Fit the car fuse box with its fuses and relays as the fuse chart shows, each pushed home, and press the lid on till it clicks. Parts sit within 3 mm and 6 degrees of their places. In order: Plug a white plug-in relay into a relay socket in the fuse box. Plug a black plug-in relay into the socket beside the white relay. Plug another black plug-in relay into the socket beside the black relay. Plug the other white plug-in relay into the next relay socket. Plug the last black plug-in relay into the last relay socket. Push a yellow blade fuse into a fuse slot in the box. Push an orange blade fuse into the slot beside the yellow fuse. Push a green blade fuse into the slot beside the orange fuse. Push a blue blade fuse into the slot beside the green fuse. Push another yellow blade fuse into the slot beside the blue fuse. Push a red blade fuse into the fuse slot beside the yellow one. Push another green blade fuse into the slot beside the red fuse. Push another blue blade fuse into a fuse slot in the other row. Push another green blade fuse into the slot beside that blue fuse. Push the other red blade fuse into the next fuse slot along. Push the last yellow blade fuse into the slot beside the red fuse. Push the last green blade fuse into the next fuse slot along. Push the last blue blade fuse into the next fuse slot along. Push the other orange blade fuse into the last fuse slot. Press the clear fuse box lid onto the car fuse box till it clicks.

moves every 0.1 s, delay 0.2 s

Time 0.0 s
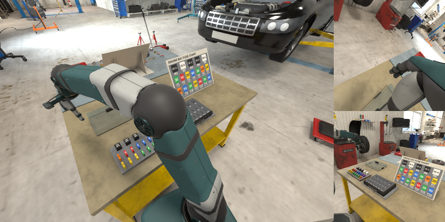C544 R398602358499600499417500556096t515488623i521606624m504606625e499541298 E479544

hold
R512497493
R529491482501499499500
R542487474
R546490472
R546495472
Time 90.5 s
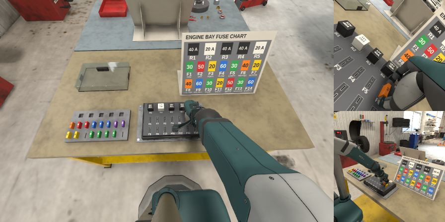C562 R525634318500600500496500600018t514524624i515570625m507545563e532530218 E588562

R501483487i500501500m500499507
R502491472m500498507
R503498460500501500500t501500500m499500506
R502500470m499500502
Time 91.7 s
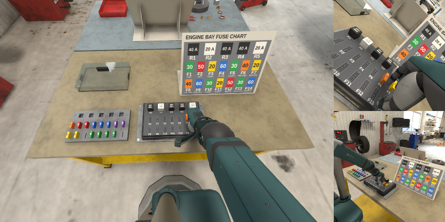C562 R526627305500600500497500600020t515522624i515571626m506543574e533527202 E588562

B467500500
B457500500
B449500500
B441500500
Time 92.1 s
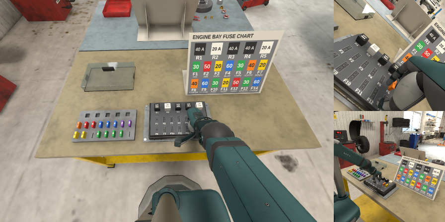C562 R526627305500600500497500600020t515522624i515571626m506543574e536527202 E588562

B436500500
B433500500
B432500500
B432500500
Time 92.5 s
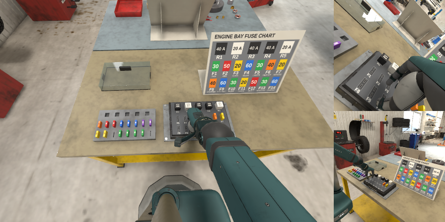C562 R526627305500600500497500600020t515522624i515571626m506543574e537527202 E588562

B435500500
B441500500
B448500500
B456500500
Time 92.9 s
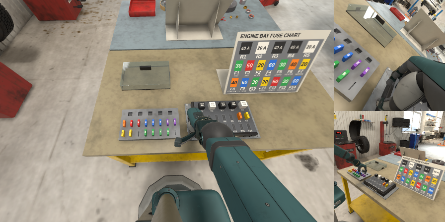C562 R526627305500600500497500600020t515522624i515571626m506543574e536527202 E588562

B465500500
B476500500
B487500500
hold
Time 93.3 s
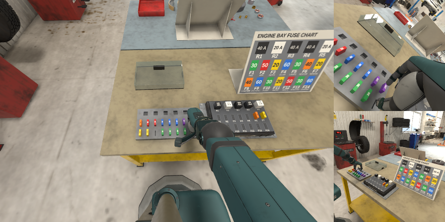C562 R526627305500600500497500600020t515522624i515571626m506543574e534527202 E588562

hold
hold
hold
R499517499
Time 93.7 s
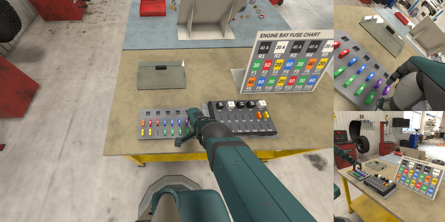C562 R526627305500600500497500600020t515522624i515571626m506543574e533527202 E588562

R498532499500499500500
R498534499
R500526500
R501517499
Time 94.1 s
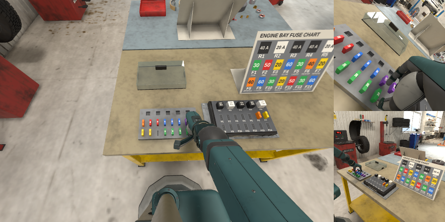C562 R525637304500600500496500600020t515522624i515571626m506543574e533528208 E588562

R500511500
R500505500
hold
hold
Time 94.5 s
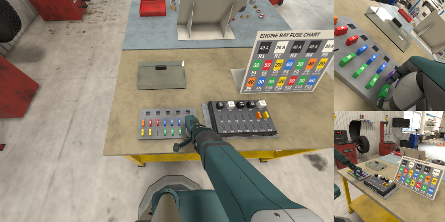C562 R526643304500600500496500600019t515522624i515570625m506543574e533529213 E588562

Rt500509500i500491500
Rt500512500i501488500
Rt500511500
Rt501502499i501496499
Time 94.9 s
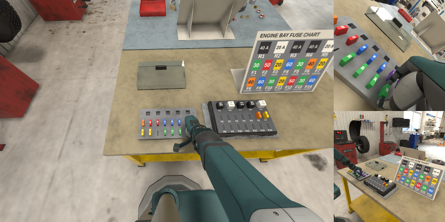C562 R526643304500600500496500600013t515526625i515566626m506543574e533529212 E588562

Rt501506498i501492497m500500498
Rt501511496i502488495m500500497
R500498499m500500497
R500492499t501514497i502487497m500500497
R500481501m500500497
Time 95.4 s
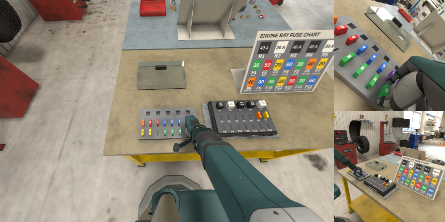C562 R526642304500600500496500600013t515526624i516565625m506543571e533529212 E588562

R500467504i501487497m500500497
R500460510
R501468519m500500497
R501481528
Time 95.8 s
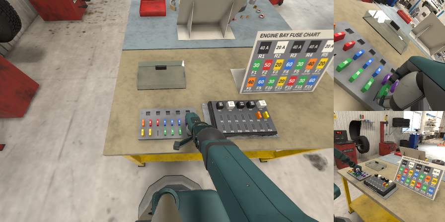C562 R526630306500600500496500600013t515526625i515565626m507543568e533527205 E588562

R500491531500501500500
R500496525m500500497
R500498513
hold
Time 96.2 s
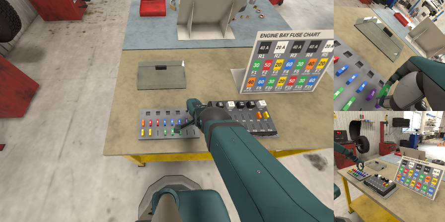C562 R526625317500600500497500600013t515527625i515565626m507543566e533529212 E588562

Rm500501499
R500500500
B502500500
B509500500
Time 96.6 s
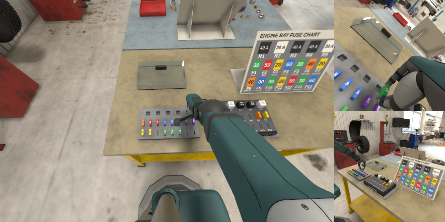C562 R526625319500600500497500600013t515527625i515565626m507544563e533529213 E588562

B520500500
B532500500
B543500500
B553500500
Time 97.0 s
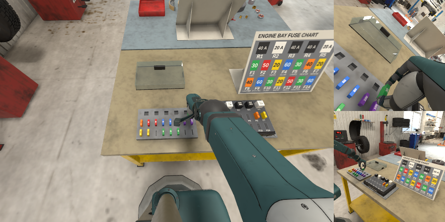C562 R526625319500600500497500600013t515527625i515565626m507544563e535529213 E588562

B560500500
B564500500
R500500500500500500500 B566500500
B567500500
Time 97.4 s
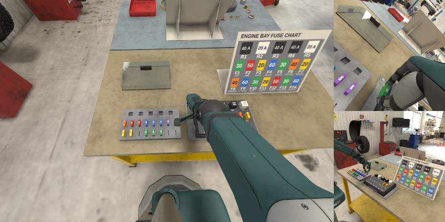C562 R526625319500600500497500600013t515527625i515565626m507544563e533529213 E588562

B564500500
B559500500
B551500500
B543500500
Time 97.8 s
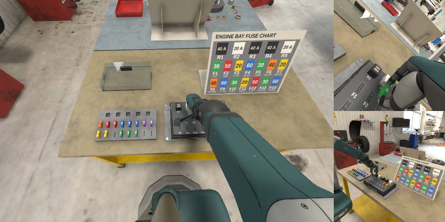C562 R526625319500600500497500600013t515527625i515565626m507544563e535529213 E588562

B532500500
B520500500
hold
hold
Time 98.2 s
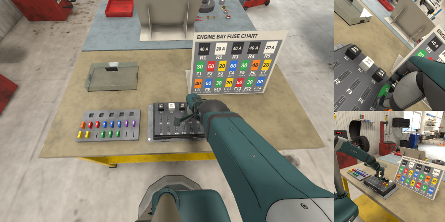C562 R525625319500600500497500600013t515527625i515565626m507544563e533529213 E588562

R499501500 B500500500
R500507499t501518495i503482494m500501500
R501514499t501519495i503481494
R500515499
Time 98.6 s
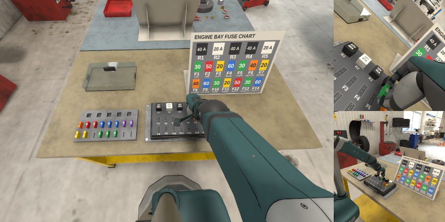C562 R526625319500600500497500600013t515527625i515565626m507544563e533529214 E588562

R500512499t501519494
R501507500
R500502500
hold
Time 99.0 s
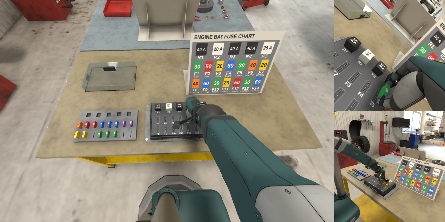C562 R526631318500600500497500600013t515527625i515565626m507545563e533530216 E588562

hold
R500501500
R500502500
R500505500
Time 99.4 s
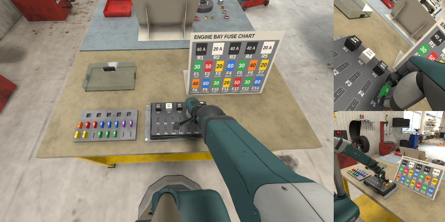C562 R526631319500600500497500600013t515527624i515565626m507545563e533530217 E588562

R500507500
R500505500
hold
hold
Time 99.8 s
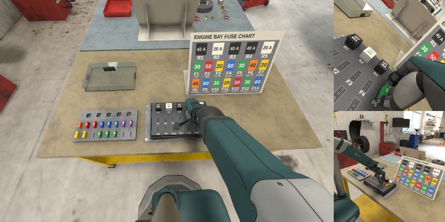C562 R526633319500600500497500600013t515527624i515565626m507545563e533530218 E588562

R500507499t502522494i504479493
R500512499t502522493i504478492
R500512500
R500511499
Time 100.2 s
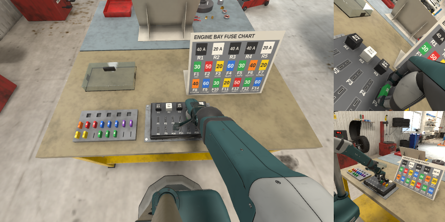C562 R526635319500600501497499600013t515527624i516565626m507545563e533530219 E588562

hold
R500507499
hold
hold
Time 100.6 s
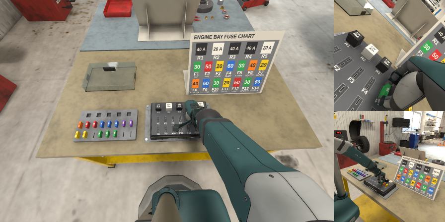C562 R526636319500600501497499600013t515527624i516565625m507545563e533530220 E588562

R500505499t501511497i501489497
R500503499t500501500i500499500
R500501499t500498500i500502500
R500498499t500496500i501504500
R500489499t500496500
R499481499i500502500
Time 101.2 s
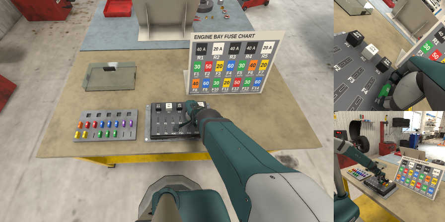C562 R526636318500600500497500600016t515525624i515567626m507545563e533530219 E588562

R499480496t500499500i500502500m500499502
R499485493m500499506
R499491494m500498507
Ri499500500m500499507
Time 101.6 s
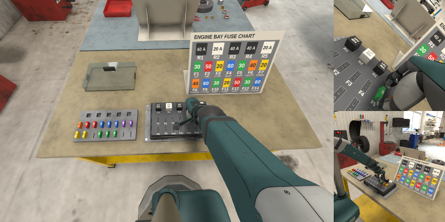C562 R526628317500600500497500600020t515522624i516571626m507544565e533529213 E588562

Rm499500506
hold
hold
Rm500500501 B494500500
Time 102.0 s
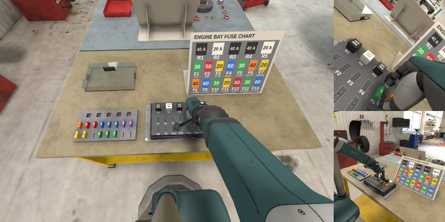C562 R525628316500600500497500600020t515522624i515571626m506543573e533529212 E588562

B484500500
B472500500
B462500500
B453500500
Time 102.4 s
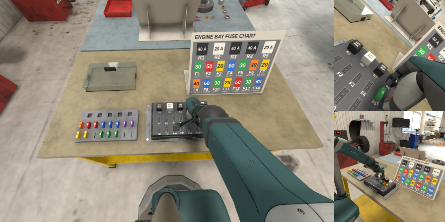C562 R525628316500600500497500600020t515522624i515571626m506543574e531529212 E588562

B445500500
B438500500
B434500500
B432500500
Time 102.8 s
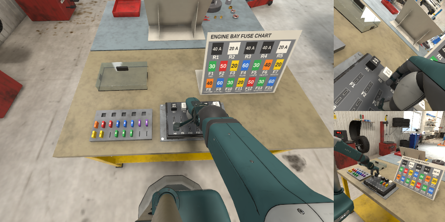C562 R525628316500600500497500600020t515522624i515571626m506543574e529529212 E588562

B432500500
B434500499
B438500499
R501500500 B444500500
